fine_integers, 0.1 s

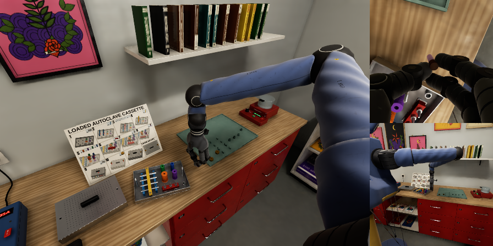R 635 -342 97, -5 -3 -100, -93 -36 5, 0, tips 0 -10 176, 15 14 179, -15 3 175. Base. Camera 136 -45 755, 74 -34 -59, -42 -91 0
63545,-34193,9719,25561,-17422,-399,0,0,-1046,17591,1517,1398,17878,-1517,303,17517,0,0,0

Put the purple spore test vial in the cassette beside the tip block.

61231,-28751,9476,25576,-17415,-564,0,0,-16,17150,1517,-172,17275,-1517,112,17407,3,1,5
